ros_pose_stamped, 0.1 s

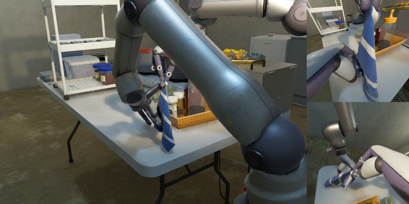R 501 294 267, 2 10 -100, 25 96 10, 0, tips 17 42 138, 23 55 138, 5 53 138, -12 53 134. L 516 315 101, 11 -49 -86, -99 -9 -8, 25, tips 17 -30 137, 24 -74 138, 6 -69 138, -14 -72 134. Camera -368 519 481, 93 -20 -32, -22 -98 -3
right_pose: {position: {x: 0.5015, y: 0.2941, z: 0.2672}, orientation: {x: 0.127, y: 0.991, z: 0.049, w: 0.004}}
right_gripper: {position: 0.0000}
right_thumb: {thumb_x: 0.0166, thumb_y: 0.0421, thumb_z: 0.1380}
right_index: {index_x: 0.0227, index_y: 0.0547, index_z: 0.1380}
right_middle: {middle_x: 0.0055, middle_y: 0.0529, middle_z: 0.1385}
right_ring: {ring_x: -0.0119, ring_y: 0.0528, ring_z: 0.1338}
left_pose: {position: {x: 0.5162, y: 0.3154, z: 0.1012}, orientation: {x: 0.705, y: -0.659, z: 0.216, w: 0.148}}
left_gripper: {position: 0.0249}
left_thumb: {thumb_x: 0.0167, thumb_y: -0.0300, thumb_z: 0.1370}
left_index: {index_x: 0.0245, index_y: -0.0735, index_z: 0.1377}
left_middle: {middle_x: 0.0055, middle_y: -0.0694, middle_z: 0.1381}
left_ring: {ring_x: -0.0137, ring_y: -0.0721, ring_z: 0.1339}

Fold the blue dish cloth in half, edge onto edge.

right_pose: {position: {x: 0.5016, y: 0.2941, z: 0.2676}, orientation: {x: 0.127, y: 0.991, z: 0.049, w: 0.004}}
right_thumb: {thumb_x: 0.0186, thumb_y: 0.0637, thumb_z: 0.1300}
right_index: {index_x: 0.0217, index_y: 0.0422, index_z: 0.1330}
right_middle: {middle_x: 0.0055, middle_y: 0.0464, middle_z: 0.1349}
right_ring: {ring_x: -0.0124, ring_y: 0.0535, ring_z: 0.1338}
left_pose: {position: {x: 0.5155, y: 0.3140, z: 0.1012}, orientation: {x: 0.705, y: -0.659, z: 0.216, w: 0.148}}
left_gripper: {position: 0.0160}
left_thumb: {thumb_x: 0.0167, thumb_y: -0.0350, thumb_z: 0.1370}
left_index: {index_x: 0.0245, index_y: -0.0695, index_z: 0.1377}
left_middle: {middle_x: 0.0055, middle_y: -0.0634, middle_z: 0.1381}
left_ring: {ring_x: -0.0137, ring_y: -0.0670, ring_z: 0.1339}
